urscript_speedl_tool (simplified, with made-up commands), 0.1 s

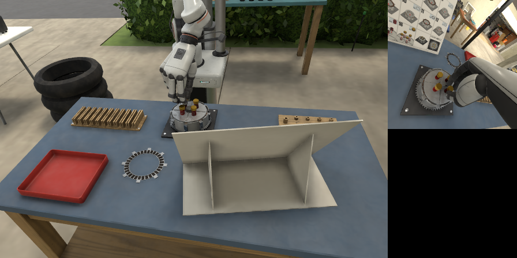R -71 531 831, -3 100 1, -52 -1 -86, 10, tips 21 52 176, 34 85 177, 8 82 177, -15 61 80, -31 59 73. Base. Camera 636, -4 64 77, 100 7 0

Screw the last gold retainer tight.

speedl(in_tool([0.004, -0.003, 0.000, 0.06, -0.05, 1.66]), a=5)
rq_move(255)
set_thumb([0.000, 0.000, 0.000])
set_index([0.000, 0.000, 0.000])
set_middle([0.000, 0.000, 0.000])
set_ring([0.000, 0.000, 0.000])
set_little([0.000, 0.000, 0.000])
set_base([0.000, 0.000, 0.00])
